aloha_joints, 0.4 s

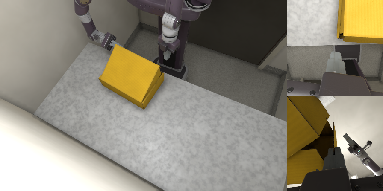R joints 36 70 47 63 -120 -90 -157, 334 -151 149, 10 99 0, -92 10 39, 2. L joints -8 17 21 130 -4 5 -3, 348 152 246, 12 -1 -99, -24 -97 -2, 0. Torso joints 887. Base. Camera 884 362 1047, -33 -25 -91, -45 89 -8
[-0.131, 0.301, 0.360, 2.271, -0.069, 0.091, -0.044, 0.00, 0.634, 1.226, 0.813, 1.106, -2.100, -1.569, -2.745, 0.02, 0.887, 0.000, 0.000, 0.000]

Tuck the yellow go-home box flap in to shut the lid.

[-0.290, 0.349, 0.322, 2.209, 0.018, 0.213, -0.103, 0.01, 0.626, 1.269, 0.809, 1.049, -2.094, -1.573, -2.850, 0.03, 0.887, 0.000, 0.000, 0.000]
